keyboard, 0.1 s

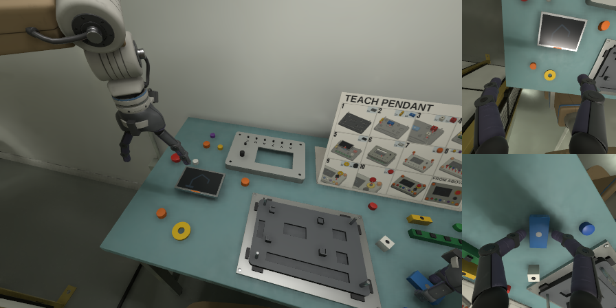R 454 542 101, 0 100 0, -88 0 -48, 42, tips 0 -30 146, 0 29 147. L -182 354 327, 0 100 0, 100 0 -7, 126, tips 0 75 146, 0 -74 147. Base. Camera 564, 0 72 70, 100 0 0

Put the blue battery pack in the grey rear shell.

R> x10 thumb 0 2 0 index 0 -2 0
